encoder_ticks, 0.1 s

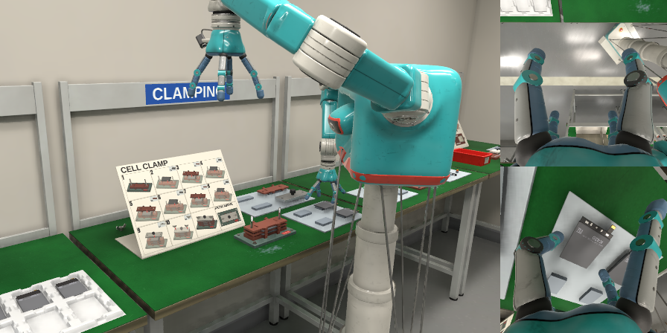R joints 41 91 -120 128 16 -34 -34, 108 -448 51, 0 0 -100, -53 85 0, 77, tips 0 -45 123, 94 0 110, 0 45 123, -96 0 109. L joints 88 73 -51 96 -72 115 -42, 427 335 537, 0 0 -100, 0 -100 0, 126, tips 0 73 123, 73 0 123, 0 -73 123, -73 0 123. Torso joints 600. Base. Camera 313 1237 614, 6 -97 -25, -100 -7 2
2515,3080,682,3505,2229,1657,1666,77,0,-45,123,94,0,110,0,45,123,-96,0,109,3052,2881,1465,3140,1225,3357,1572,126,0,73,123,73,0,123,0,-73,123,-73,0,123,600,0,0,2048

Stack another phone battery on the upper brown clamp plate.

2494,3063,692,3483,2209,1662,1684,77,0,-45,123,97,0,108,0,45,123,-96,0,108,3053,2881,1465,3140,1225,3357,1573,126,0,73,123,73,0,123,0,-73,123,-73,0,123,600,0,0,2048
